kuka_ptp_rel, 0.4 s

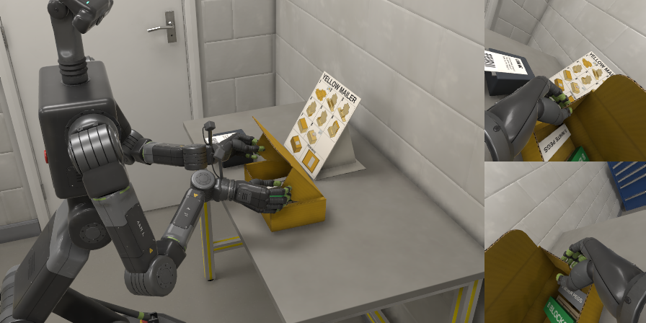R joints 12 17 -47 113 -55 -75 152, 490 -112 935, 93 31 -22, 32 -95 0, 27, tips 15 26 124, 21 68 126, 4 68 125, -12 68 122, -28 70 109. L joints 17 21 -50 111 -50 -77 156, 507 119 937, 92 -32 -21, -33 -95 0, 0, tips 15 -38 124, 19 -52 125, 5 -52 124, -12 -52 121, -27 -50 110. Torso joints 323. Base. Camera 24 -1335 1802, 24 82 -51, 96 -29 -3

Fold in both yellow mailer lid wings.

R: PTP_REL {A1 -3.78, A2 5.43, A3 -0.43, A4 8.89, A5 2.45, A6 -1.00, A7 -2.77}
R: GRIP(26.2)
L: PTP_REL {A1 0.77, A2 -3.01, A3 -0.51, A4 -1.46, A5 -2.48, A6 -5.47, A7 -0.25}
